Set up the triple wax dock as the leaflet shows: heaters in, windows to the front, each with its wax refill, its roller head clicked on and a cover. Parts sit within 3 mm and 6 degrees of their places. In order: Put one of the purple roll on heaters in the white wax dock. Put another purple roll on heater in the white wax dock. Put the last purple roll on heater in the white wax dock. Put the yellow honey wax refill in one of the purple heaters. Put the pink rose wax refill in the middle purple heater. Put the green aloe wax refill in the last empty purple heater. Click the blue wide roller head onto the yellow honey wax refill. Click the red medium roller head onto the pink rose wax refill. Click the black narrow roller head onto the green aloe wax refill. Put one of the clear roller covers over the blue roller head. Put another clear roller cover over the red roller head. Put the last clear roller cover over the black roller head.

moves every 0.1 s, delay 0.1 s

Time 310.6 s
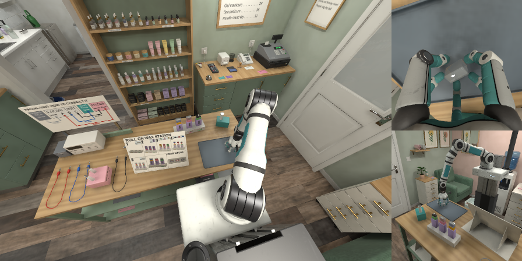C553 R580744392500600501443499582055t500465646i534489646m520529646r480529646l466489646e567587353 E486553

R500502499
hold
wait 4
R499499500
hold
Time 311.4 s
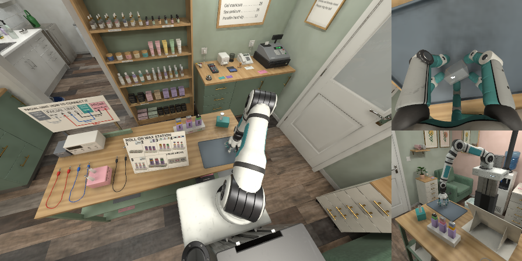C553 R580745392500600501443499582055t500465646i534489646m520529646r480529646l466489646e567589353 E486553

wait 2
R499499499
R499499500t500501500i499500500r500499500l501500500
Rt500504500i496501500m498497500r503496500l504501500
Rt500508500i492502500m496494500r505493500l507502500
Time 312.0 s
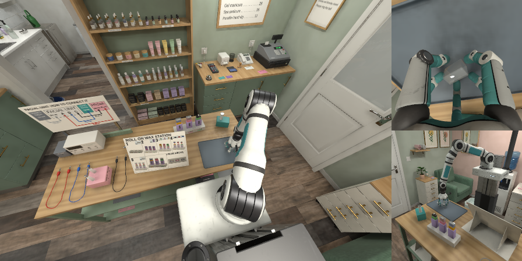C553 R580745392500600501443499582054t500465646i534489646m520529646r480528646l466489646e567589354 E486553

Rt500510500i490503500m494491500r506491500l510503500
Rt500511500i489504500m494491500r507491500l511503500
Rt500511500i501500500m494491500r507491500l499500500
Rt500500499i496501498m500500499r501499499l504501498
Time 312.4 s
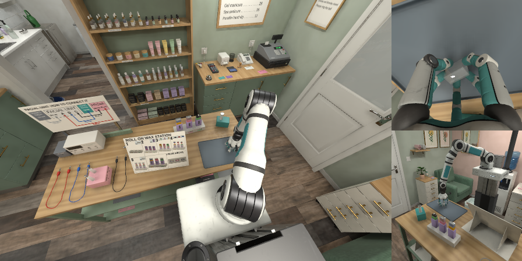C553 R580745392500600501443499582032t500476646i529492648m515520646r486519647l471491648e567589354 E486553

Rt500500499i491502496m498498498r502497497l509502496
Rt500502496i486504494m497495495r504495494l514504494
Ri485504494m495493496r505493495l514504494
Rr504494496
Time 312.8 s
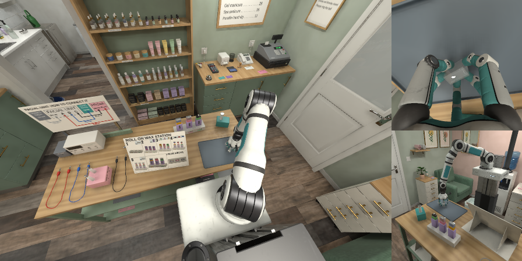C553 R580745392500600501443499582026t500479644i529492647m512517644r489517644l472492647e567589354 E486553

Rt500502499m497496497
hold
Rm497496498
Rm498496498
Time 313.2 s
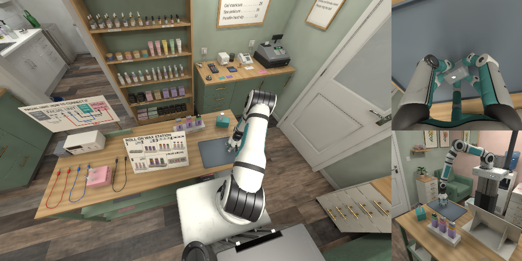C553 R580745392500600501443499582025t500479644i529492647m512517643r489516644l472492647e567589354 E486553

hold
hold
R499493499
R499485499
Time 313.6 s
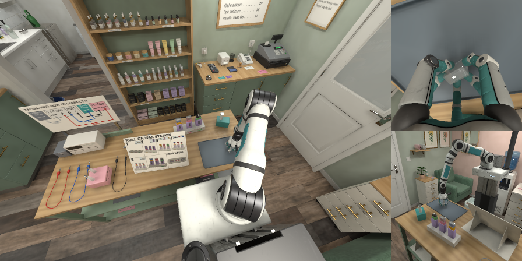C553 R580745392500600501443499582025t500479644i529492647m512517644r489516644l472492647e567589354 E486553

R498476500
R496470502500501500500r502495497
R491468506
R486470509499502500500r502495498l514503494
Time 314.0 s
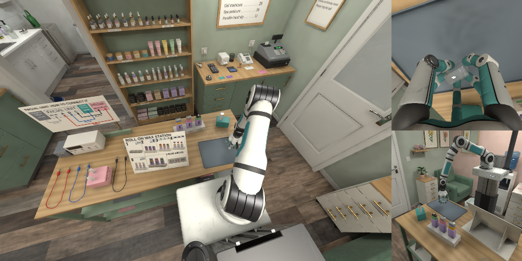C553 R578734393500600501444499583024t500479644i529492647m512517644r489516644l472492647e565581351 E486553

R481473514499503500500
R476476518499504500500
R474479520499504500500
R474481522499504500500
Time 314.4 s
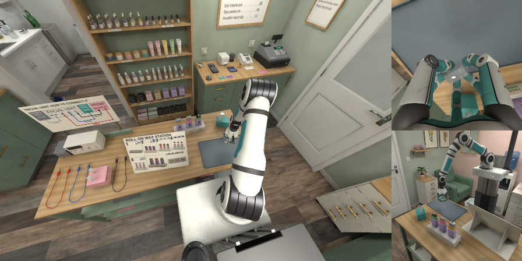C553 R569723400500600500448501585025t500479644i529492647m512517644r489516644l472491646e559574349 E486553

R474481522499504500500
R473480522500504500500
R473480522500504500500
R473481522499504500500
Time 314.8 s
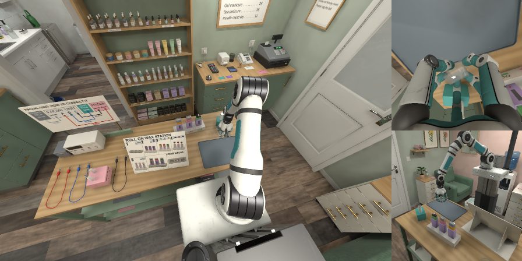C553 R558715410501600499453502588024t500479644i529492647m512517644r489516644l472491646e551572349 E486553

R473481522499504500500
R473481522499504500500
R473480523500504500500
R473480524500504500500
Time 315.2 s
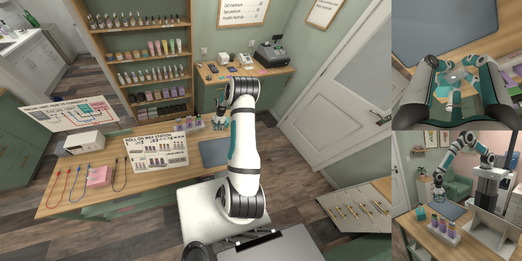C553 R546707420501600497459503591024t500479644i529492647m512517644r489516644l472491646e544572350 E486553

R473480524499504500500m499496498
R473481523499504500500
R473482522499504499500
R473483522500504499500
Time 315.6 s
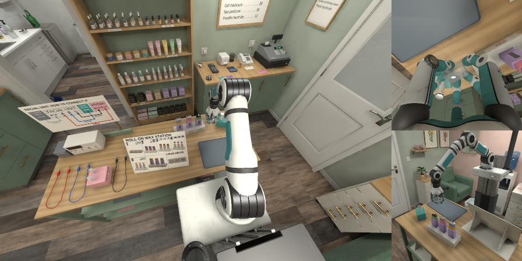C553 R534699430502600495465505593024t500479644i529492647m512516644r489516644l472491646e538574351 E486553

R472486523500503500500
R471490524500502501500
R470495524i485503493
R471500524500501500500
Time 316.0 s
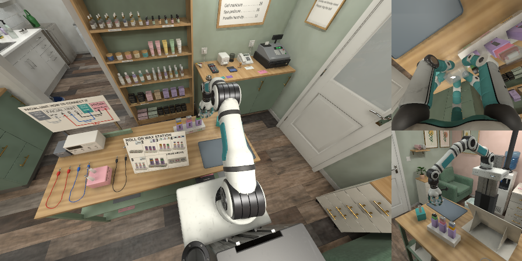C553 R521694441502600495469506595024t500479644i529492647m512516643r489516644l472491646e532581354 E486553

R473504523
R478507520i485503494m499497499
R485508513
R493509506
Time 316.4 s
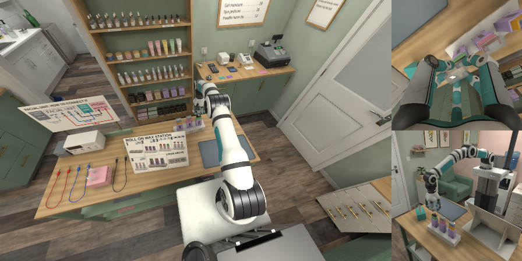C553 R510696450502600494469506595024t500479644i528492647m512516644r489516644l472491646e526597359 E486553

R498507502
R500505500
R501504499
R501503499l514504494
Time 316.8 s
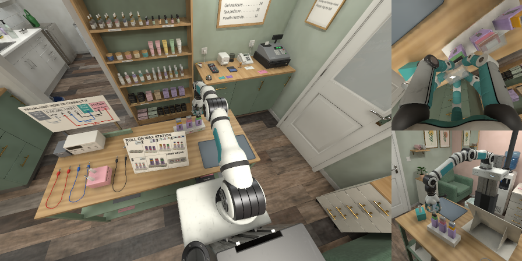C553 R509699451502600495469506595024t500479644i528492647m512516644r489516644l472491646e525603360 E486553

R501503499
R501503498
R501503498
R501503498r502495497
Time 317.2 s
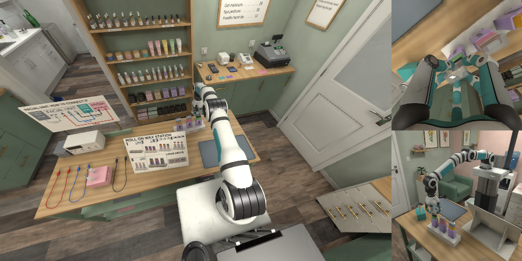C553 R509701451502600495469506595024t500479644i528492647m512517644r489516644l472492646e525604360 E486553

R501503499
R501502499
R501501498
R501501498m499496499
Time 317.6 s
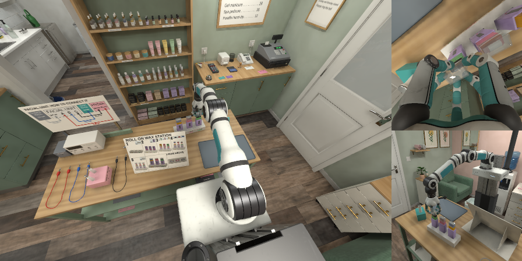C553 R509703451502600495469506595024t500479644i528492647m512516644r489516644l472492646e525605360 E486553

Rt500501500l514503494
hold
hold
Rt500502499
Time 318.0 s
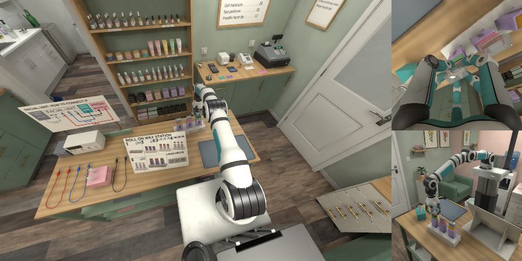C553 R509703451502600495469506595024t500479644i528491647m512516644r489516644l472491646e525605360 E486553

Ri485504493r501495498
R502499498
hold
R502498499
Ri485504494
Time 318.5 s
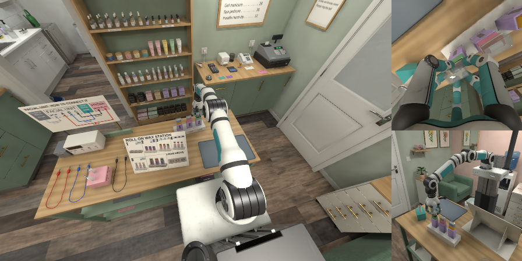C553 R509703451502600495469506595024t500479644i528491647m512516644r489516644l472491646e525605360 E486553

hold
hold
R501500499500499500500
R500500500499498500500
R500501499
